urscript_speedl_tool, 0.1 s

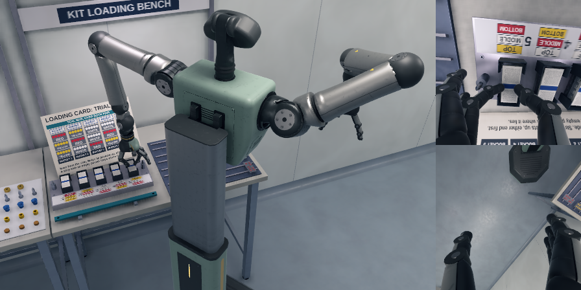R 489 913 1320, 0 100 0, -83 0 56, 126, tips 0 -75 145, 23 74 147, 0 74 147, -23 74 147. L -396 1245 1511, 0 100 0, -93 0 -37, 16, tips 0 19 144, 23 -78 145, 0 -14 146, -23 -78 144. Base. Camera 1312, 1 60 80, 100 -1 0

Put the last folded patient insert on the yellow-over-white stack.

speedl(in_tool([0.000, 0.000, 0.000, 0.00, 0.00, 0.00]), a=5) # right
rq_move(0) # right
set_thumb([0.000, 0.000, 0.000]) # right
set_index([0.000, 0.000, 0.000]) # right
set_middle([0.000, 0.000, 0.000]) # right
set_ring([0.000, 0.000, 0.000]) # right
speedl(in_tool([0.003, -0.001, 0.003, 0.00, 0.00, 0.00]), a=5) # left
rq_move(253) # left
set_thumb([0.000, 0.000, 0.000]) # left
set_index([0.000, 0.000, 0.000]) # left
set_middle([0.000, 0.000, 0.000]) # left
set_ring([0.000, 0.000, 0.000]) # left
set_base([0.000, 0.000, 0.00])
